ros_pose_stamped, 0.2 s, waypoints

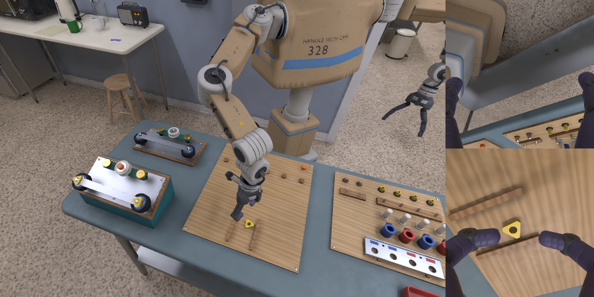R 399 -458 944, -1 1 -100, -42 91 1, 38, tips 0 -28 130, 0 27 130. L 293 341 982, 8 -24 -97, 94 34 0, 126, tips 0 75 146, 0 -74 147. Base. Camera 753 -685 1653, -65 26 -71, 37 93 0
right_pose: {position: {x: 0.3987, y: -0.4576, z: 0.9438}, orientation: {x: 0.214, y: -0.977, z: -0.005, w: 0.003}}
right_gripper: {position: 0.0382}
right_thumb: {thumb_x: 0.0000, thumb_y: -0.0278, thumb_z: 0.1303}
right_index: {index_x: 0.0000, index_y: 0.0269, index_z: 0.1303}
left_pose: {position: {x: 0.2926, y: 0.3406, z: 0.9822}, orientation: {x: 0.571, y: 0.811, z: -0.075, w: 0.105}}
left_gripper: {position: 0.1261}
left_thumb: {thumb_x: 0.0000, thumb_y: 0.0746, thumb_z: 0.1460}
left_index: {index_x: 0.0000, index_y: -0.0740, index_z: 0.1466}
base: {forward: 0.0000, left: 0.0000, turn_left: 0.000}

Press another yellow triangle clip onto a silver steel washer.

right_pose: {position: {x: 0.4200, y: -0.4580, z: 0.9212}, orientation: {x: 0.214, y: -0.977, z: -0.002, w: -0.002}}
right_gripper: {position: 0.0387}
right_thumb: {thumb_x: 0.0000, thumb_y: -0.0286, thumb_z: 0.1296}
right_index: {index_x: 0.0000, index_y: 0.0265, index_z: 0.1303}
left_pose: {position: {x: 0.2928, y: 0.3409, z: 0.9821}, orientation: {x: 0.571, y: 0.811, z: -0.075, w: 0.105}}
base: {forward: 0.0001, left: 0.0001, turn_left: 0.000}
